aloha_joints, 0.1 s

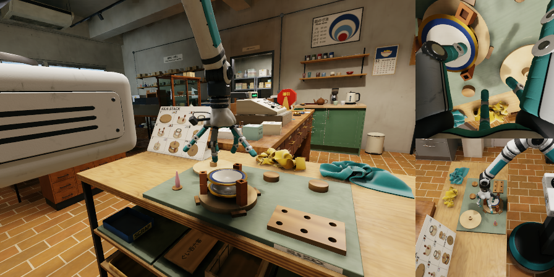R joints -3 40 106 -1 34 -8, 577 29 136, 0 -1 -100, 98 21 0, 92, tips 0 -59 146, 113 -37 129, 30 42 146, -30 42 146, -113 -36 129. Torso joints 849. Base. Camera 40 -279 325, 81 54 -22, 55 -84 -4
[-0.058, 0.700, 1.845, -0.009, 0.597, -0.142, 0.58, 0.000, -0.059, 0.146, 0.113, -0.037, 0.129, 0.030, 0.042, 0.146, -0.030, 0.042, 0.146, -0.113, -0.036, 0.129, 0.849, 0.000, 0.000, 0.000]

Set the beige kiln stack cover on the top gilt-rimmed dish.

[-0.090, 0.730, 1.772, 0.000, 0.634, -0.197, 0.46, 0.000, -0.050, 0.146, 0.113, -0.037, 0.129, 0.023, 0.032, 0.146, -0.023, 0.032, 0.146, -0.113, -0.036, 0.129, 0.849, 0.000, 0.000, 0.000]
